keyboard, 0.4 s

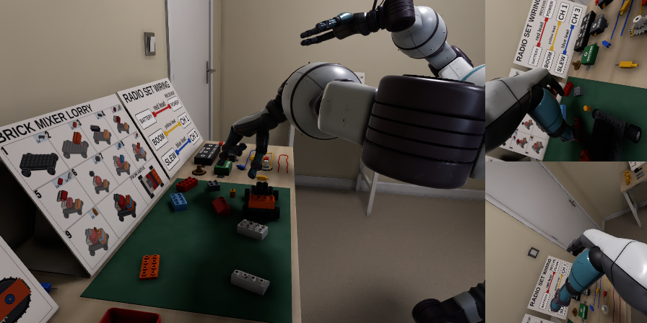R 225 -36 1108, -95 25 -17, -12 22 97, 119, tips 21 -14 152, 30 130 154, 6 130 155. L -4 316 808, -33 88 -34, 76 3 -65, 60, tips 21 -3 153, 21 -113 155, 9 -54 92. Base. Camera 414, 1 35 94, 100 -4 0

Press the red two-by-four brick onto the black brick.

L> a46 w18 k1 e26 x1
